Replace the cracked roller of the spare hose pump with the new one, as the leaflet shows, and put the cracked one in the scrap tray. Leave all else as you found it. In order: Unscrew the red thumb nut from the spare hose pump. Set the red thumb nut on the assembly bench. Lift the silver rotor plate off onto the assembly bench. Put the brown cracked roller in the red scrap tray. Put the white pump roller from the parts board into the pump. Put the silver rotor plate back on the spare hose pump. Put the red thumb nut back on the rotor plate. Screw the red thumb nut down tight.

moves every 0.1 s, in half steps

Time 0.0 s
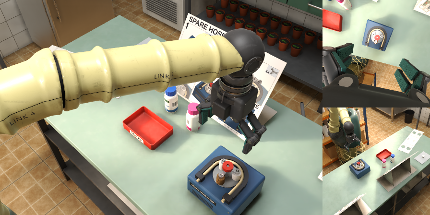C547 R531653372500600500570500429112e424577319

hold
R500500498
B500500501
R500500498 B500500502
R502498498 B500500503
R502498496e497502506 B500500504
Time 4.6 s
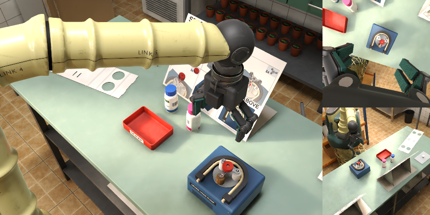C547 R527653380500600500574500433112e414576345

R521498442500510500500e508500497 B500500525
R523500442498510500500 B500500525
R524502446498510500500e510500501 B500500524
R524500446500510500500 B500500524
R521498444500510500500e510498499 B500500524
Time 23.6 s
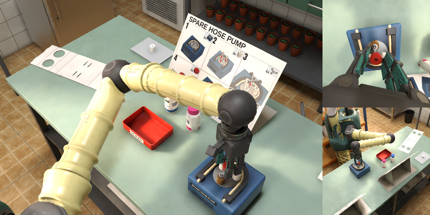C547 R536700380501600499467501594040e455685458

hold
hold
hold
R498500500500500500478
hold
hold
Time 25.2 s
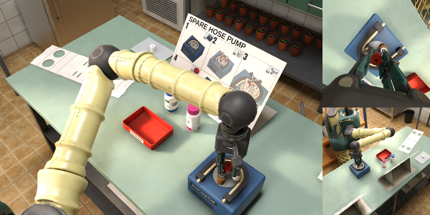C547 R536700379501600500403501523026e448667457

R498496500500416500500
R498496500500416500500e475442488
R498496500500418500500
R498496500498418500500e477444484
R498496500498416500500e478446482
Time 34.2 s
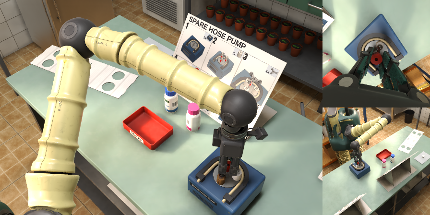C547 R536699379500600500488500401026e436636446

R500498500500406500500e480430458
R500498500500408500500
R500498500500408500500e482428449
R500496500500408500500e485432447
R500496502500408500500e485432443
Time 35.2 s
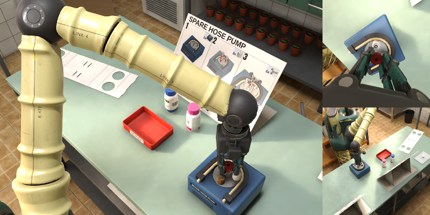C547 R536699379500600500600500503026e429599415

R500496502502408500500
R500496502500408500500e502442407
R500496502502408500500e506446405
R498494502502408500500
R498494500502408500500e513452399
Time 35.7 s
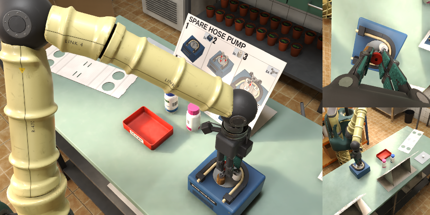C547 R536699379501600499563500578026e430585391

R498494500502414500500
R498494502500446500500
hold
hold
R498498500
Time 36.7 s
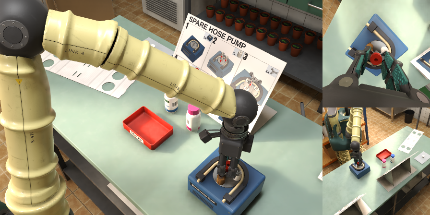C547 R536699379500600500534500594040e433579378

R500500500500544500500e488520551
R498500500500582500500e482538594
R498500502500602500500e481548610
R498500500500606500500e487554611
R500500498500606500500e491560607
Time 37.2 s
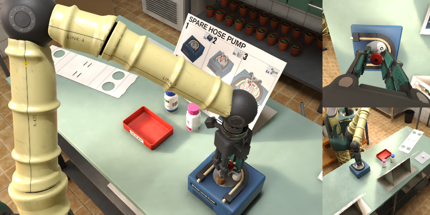C547 R536699379500600500592500540040e429589400

R498500500500604500500e495566603
R498500500500604500500e498570597
R500498500500604500500e504574592
R500498498500604500500e509576586
R500500500500606500500e513578579
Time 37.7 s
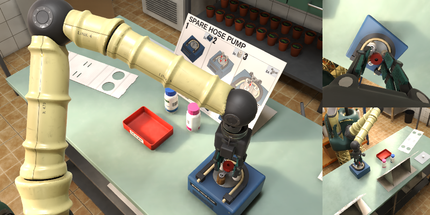C547 R536699379501600500584499446040e429608425

R498502500502606500500e514580571
R498500500502604500500e518580565
R500500498500604502500e521580560
R500500498500606502500e525580554
R500500498500606500500e524580548
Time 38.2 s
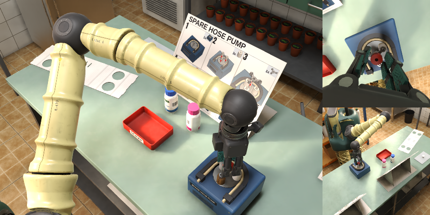C547 R536699379500600500512500401040e434630442

R500498498500604500500e524578544
R498498500502604500500e527576538
R500500500502606500500e529576534
R500500498500606502500e531574530
R500502498500604502500e532572523
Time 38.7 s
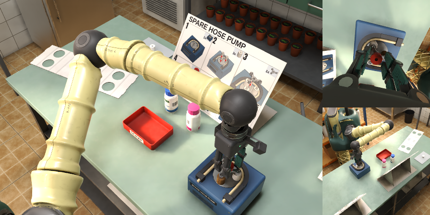C547 R536699379500600500424500435040e441651453

R500500498502604500500e530570522
R500500498502606500500e532570517
R500500500502606500500e531568513
R498500500500604500500e531568511
R498500500500604500500e531564507
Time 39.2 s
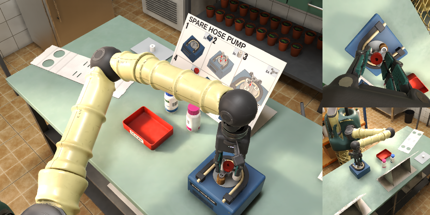C547 R536699380501600500407501536040e449670457

R498500498502606500500e533562505
R500500498502606500500e532560501
R500498498502598502500e532554499
R498500500500562502500
R500498500500522500500
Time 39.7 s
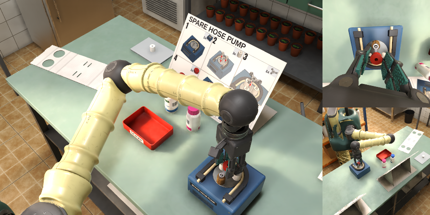C547 R537699379500600500458500591040e456685458

hold
R498498498500500500478
R498500498500500500500
hold
hold
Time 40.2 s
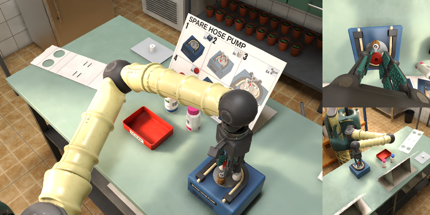C547 R536699379500600500458500591027e456685458

R498500500500494500500
R500498500500462500500e490478501
R500498500500426500500e480458500
R500498500500410500500e474446498
R500498500500408500500e474444496
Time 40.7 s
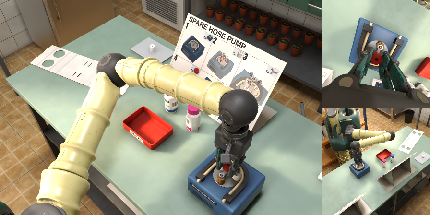C547 R536699379500600500418500557027e453677458

R500498500500408500500e473442494
R500498500500406500500e473440492
R500498500500406500500e473440490
R500498500500408500500e473440488
R500498500500408500500e473438484
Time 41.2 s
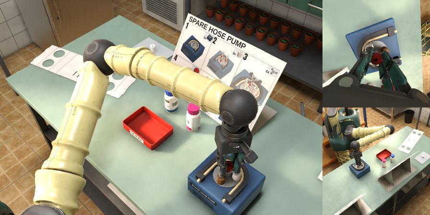C547 R536699379500600500403500475027e446662456

R500498500500408500500e474436482
R500498500500408500500e474434480
R500498500500408500500e474434478
R500498500500408500500e476434474
R500496500500408500500e475432470
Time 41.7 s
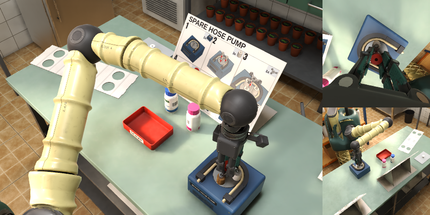C547 R536699379500600500455500411027e439644450

R500496500500408500500e477430466
R500496500500406500500e477430464
R500496500500408500500
R500496500500408500500e480428456
R500496500500408500500e480432454
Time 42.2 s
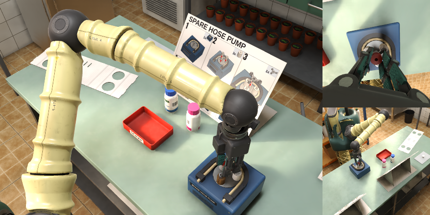C547 R536699379500600500539500408027e433626440

R500496500500408500500e481430447
R500496500500408498500e483430441
R500496500500408498500e485430437
R500496500500408500500e488430433
R500496500502408500500e490432427
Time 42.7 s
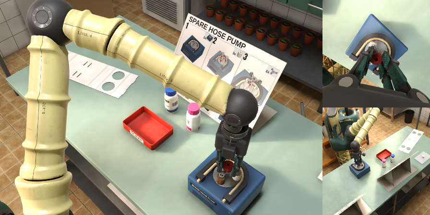C547 R536699379500600500595500469027e430607424

R500496500502408500500
R500496500500408500500e495434418
R498496500502408500500e499438416
R498496500502408500500
R498496500500408500500e504444405
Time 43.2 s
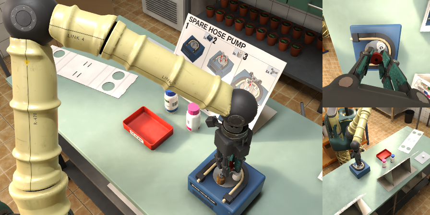C547 R536699379500600500585500552027e429591402

R498496500502408500500e508450405
R498496500500408500500
R498496500500414500500e514462406
R498496500502446502500
hold
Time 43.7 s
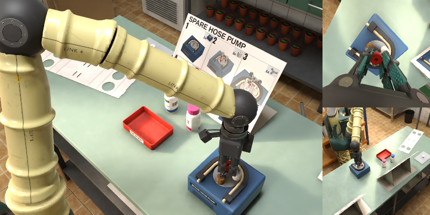C547 R536699379500600500535500594027e432580380

R498496500500498500500
hold
hold
R498498500
R498500498500500500515
R498500498500500500513
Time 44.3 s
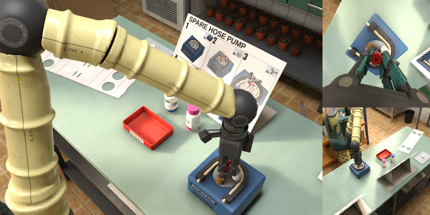C547 R536699379501600500534500594027e432580379

hold
hold
R500500500500508500500
R500500500500544500500e492518549
R498500500500582500500e486538592
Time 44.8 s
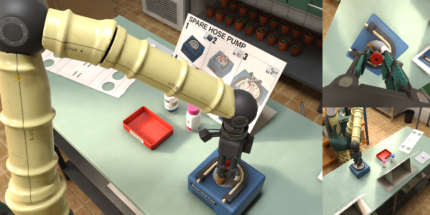C547 R536699379500600500547500588040e431581383

R498500502500602500500e485550610
R498498502502606500500e489558609
R500498498502606500500e495562607
R500500500500604500500e501568602
R500502500500604502500e504572596
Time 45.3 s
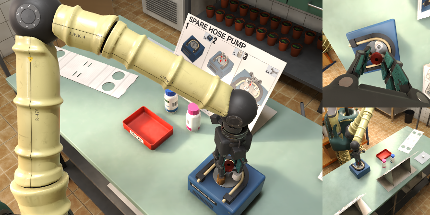C547 R536698379501600500599499512040e429597412

R500502500500604502500
R500500500500604500500e509576584
R500498498500606500500e513580581
R500500500500606500500e516582573
R500500500500604500500e520582565
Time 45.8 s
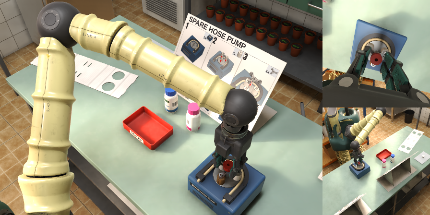C547 R536699379501600500565500424040e431618434

R500500498500604500500e521580558
R498500500502606500500e522580552
R498502498502606500500e526580546
R500500498500604502500e526578542
R500498498500604502500e529576536
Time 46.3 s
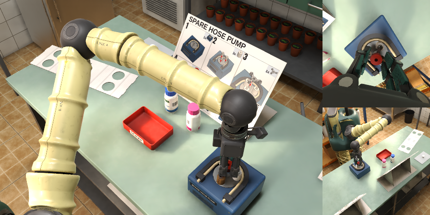C547 R536699379501600500473500404040e437640448

R498500500502604500500e529576532
R498500500502606500500e529574530
R500500498500606500500e530572524
R500500498500606500500e532570519
R498500498502606502500e531570515
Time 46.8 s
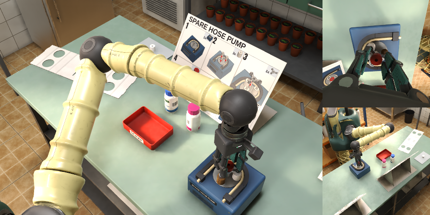C547 R536699379501600499405501469040e445660455

R498498498502604500500e533566511
R500500498502604500500e533566509
R500500500502606500500e531562507
R498500500500606502500e533562505
R498500500500606502500e532560503
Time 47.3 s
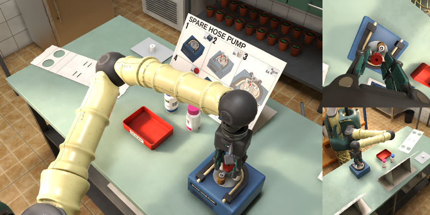C547 R536699379500600500421501562040e453678458

R498500500502598500500e530556499
R498500500502560500500
R500498498500522500500
hold
R498500498500500500478
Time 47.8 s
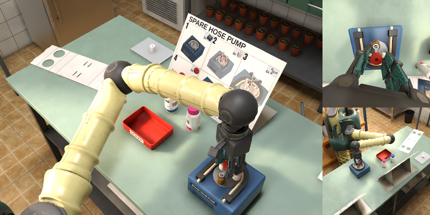C547 R536699379500600500458500591040e457686458

hold
hold
hold
R500498500500494500500
R498498500500462500500e488478501
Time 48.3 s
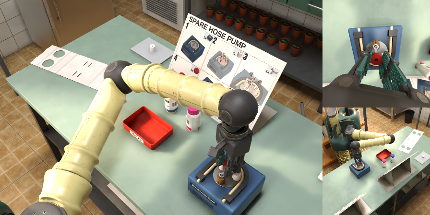C547 R536699379500600500457500590027e457685458

R498498500500426500500e478460500
R498498500500410500500e474448498
R498498500500408500500e472444498
R498498500500408500500e472442496
R500498500500406500500e473442494
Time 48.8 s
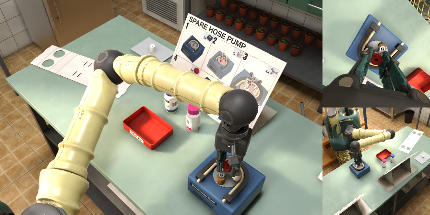C547 R536699379500600500406500535026e450672458

R498498500500406500500e473440490
R498498500500408500500e471438488
R498496500500408500500e473438486
R498496500500408500500e473436484
R498496500500408500500e474434480
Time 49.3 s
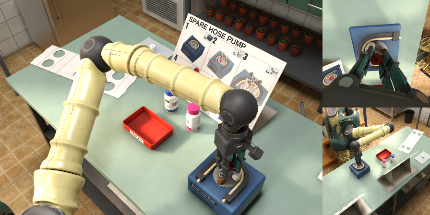C547 R536699379500600500413500451026e443656454

R500496500500408500500e474434476
R500496500500408500500e476432474
R500496500500408500500e475432470
R500496500500408500500e477430468
R500496500500408500500e477430464
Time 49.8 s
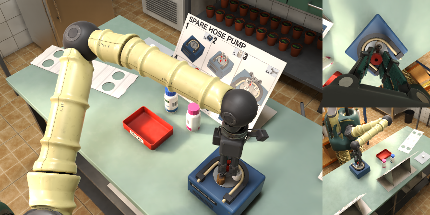C547 R536699379500600500480500402026e437638447

R500496500500406500500e479428460
R500496500500406500500e478430456
R498496500500408500500e480430452
R498496500500408500500e482430449
R498496500500408500500
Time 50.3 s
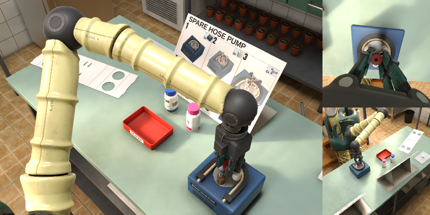C547 R536699379500600500561500421026e432619435

R498494500500408500500e485430439
R498494500500408500500
R498496500500408500500e490434431
R498494500500408500500
R498494500500408500500e493436420
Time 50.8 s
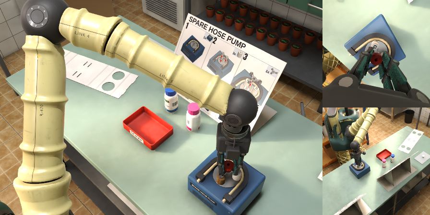C547 R536699379500600500600500495026e429601417

R498494500502408500500e497438416
R498494500502408500500
R498494500500408500500e504442407
R498494500502408500500e506448407
R498494500502408500500
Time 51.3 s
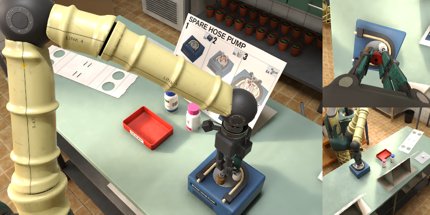C547 R536699379500600500569500572026e430586394

R498494500500414500500e512460403
R498494500502446500500
hold
hold
R498498500
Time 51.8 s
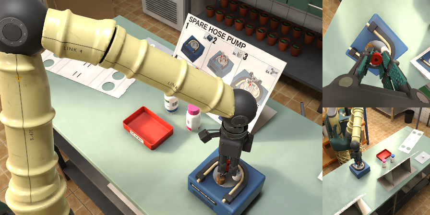C547 R536699379501600500534500594026e431580381

R498500500500500500515
R500502500500500500513
hold
hold
R498498500500508500500
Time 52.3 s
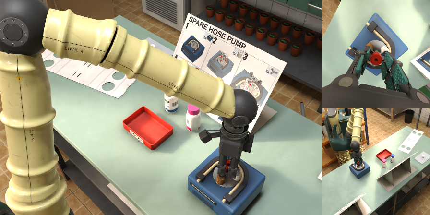C547 R537699379501600500534500594040e432580381

R498498500500544500500e492520551
R498500500502582500500e486538592
R498500502500602500500
R500500500500606500500e491558609
R500498498500606500500e497566607
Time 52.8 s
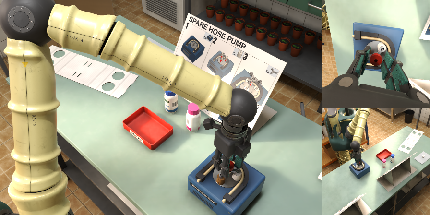C547 R536699380500600500582500557040e429590402

R500500500500604500500e500570600
R500500500500604500500e504572594
R500500498502604500500e507576588
R500500498502604500500
R498500500500606502500e515580577
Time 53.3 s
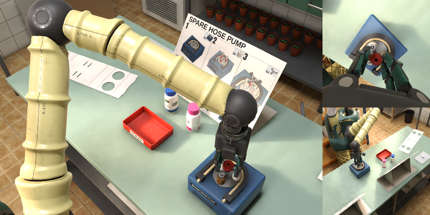C547 R536699379501600500589499455040e430610426

R498498500500606502500e516582575
R500500500500604500500e520582567
R500502500500604500500e521580556
R500500500502604500500e522580550
R500500500502606500500e526580546
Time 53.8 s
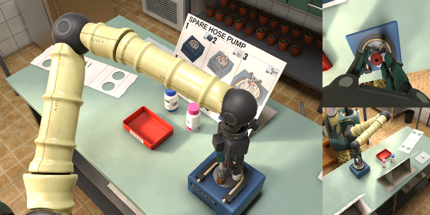C547 R536699379501600500512500401040e435632444

R500500498500606502500e528578542
R498500498500606502500e529576536
R498500500502604500500e527574532
R498500498502604500500e528574526
R498500498500606500500e530572522
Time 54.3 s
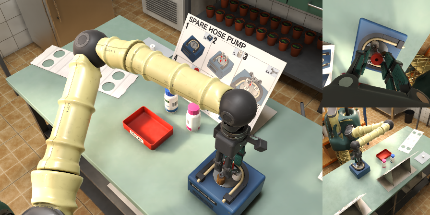C547 R536699379501600500424501435040e442653453

R500500498500606502500e532570519
R500500498502604500500e533568515
R500500498502604500500e531568513
R498500500502606500500e531566509
R498500500500606500500e531564507
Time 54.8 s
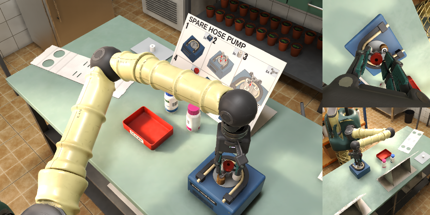C547 R536699379501600500404501527040e450672458

R498500498500606502500e532562503
R500500498502606500500e532558501
R500500498502598500500e530554499
R498498500502560500500
R498498500500522500500
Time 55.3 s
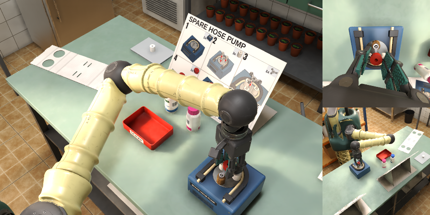C547 R536699379501600500457500590040e457686458

hold
R498498498500500500478
hold
hold
R498500500
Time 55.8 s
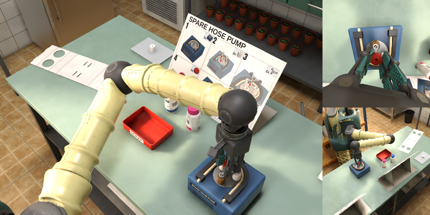C547 R536699379501600500458500591027e457686458

R498500500500494500500
R498500500500462500500e488480501
R498500500500426502500e482460500
R498500500500408502500e476448498
R498500500500406500500e474444496
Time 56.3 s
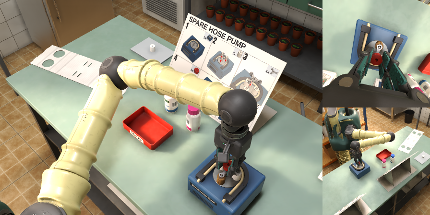C547 R536699379501600500423501564026e453679458

R498500500500406500500e473442494
R498500500500406500500e473440492
R500500500500406500500e475440490
R500500500500408500500e475438488
R498500500500408500500e473438486
